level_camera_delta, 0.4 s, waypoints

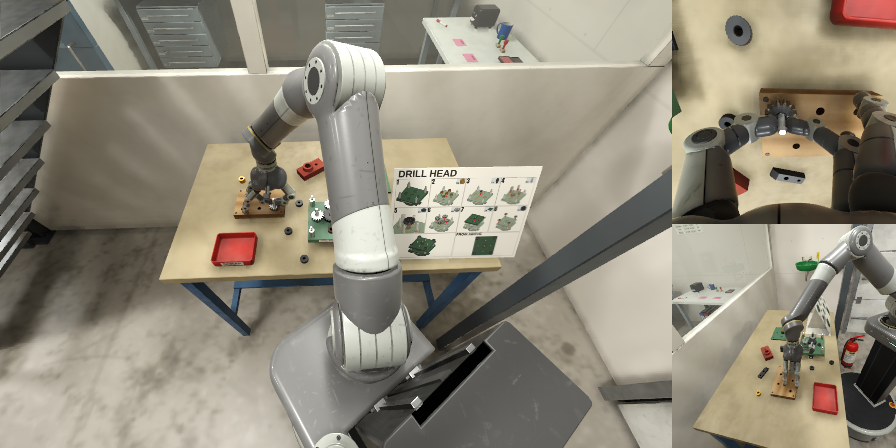R -222 744 612, -7 100 -1, -100 -7 -3, 6, tips 0 -18 157, 30 95 176, 0 11 160, -30 95 176. Base. Head -36 55. Camera 795, 0 82 57, 100 0 0

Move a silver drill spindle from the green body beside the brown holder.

R500500500501500499516t500491501i500514493m500511500r500514492 B500500500
